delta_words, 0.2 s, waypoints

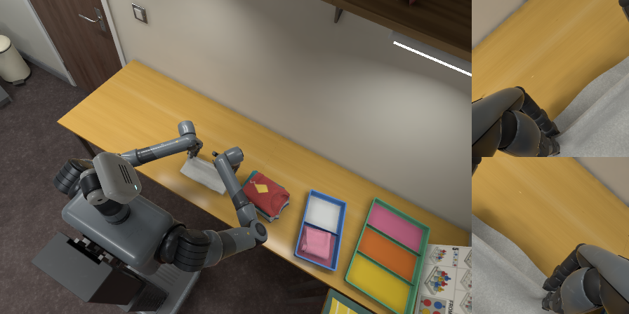R 90 1232 609, -22 89 -39, 38 45 81, 0, tips 14 42 124, 24 52 125, 6 55 127, -13 48 121. L -88 1232 709, -22 89 -39, -49 -45 -74, 0, tips 15 -40 124, 24 -52 125, 6 -52 125, -13 -47 121. Base. Camera 2115, 10 86 50, 99 -11 0

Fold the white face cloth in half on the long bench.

R right 1 down 2 tipaway 0t509539477i498476487m500485491r501500500 L left 1 down 2 away 1 tipaway 0t509459477i498526487m500512493r500500500 B500500500
